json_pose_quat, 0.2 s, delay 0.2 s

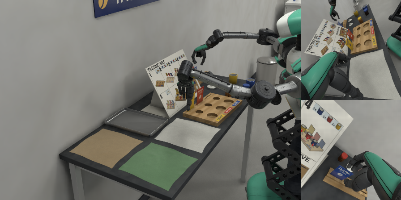R 576 -395 981, 7 -3 -100, 92 -38 7, 30, tips 15 24 125, 24 69 125, 6 70 125, -10 40 66, -21 39 59. L 595 307 1022, 0 0 -100, 0 100 0, 96, tips 15 12 123, 21 -106 124, 4 -106 125, -13 -107 122, -28 -104 102. Base. Camera 523 1688 1676, 16 -89 -42, -99 -17 -3
{"right": {"position": [0.576, -0.395, 0.981], "rotation": [0.031, 0.831, 0.555, 0.020], "gripper": 0.030, "thumb": [0.015, 0.024, 0.125], "index": [0.024, 0.069, 0.125], "middle": [0.006, 0.070, 0.125], "ring": [-0.010, 0.040, 0.066], "little": [-0.021, 0.039, 0.059]}, "left": {"position": [0.595, 0.307, 1.022], "rotation": [0.001, -0.001, 1.000, -0.002], "gripper": 0.096, "thumb": [0.015, 0.012, 0.123], "index": [0.021, -0.106, 0.124], "middle": [0.004, -0.106, 0.125], "ring": [-0.013, -0.107, 0.122], "little": [-0.028, -0.104, 0.102]}, "base": [0.000, 0.000, 0.000]}

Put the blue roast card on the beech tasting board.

{"right": {"position": [0.601, -0.409, 0.951], "rotation": [0.033, 0.831, 0.555, 0.021], "little": [-0.022, 0.039, 0.059]}}
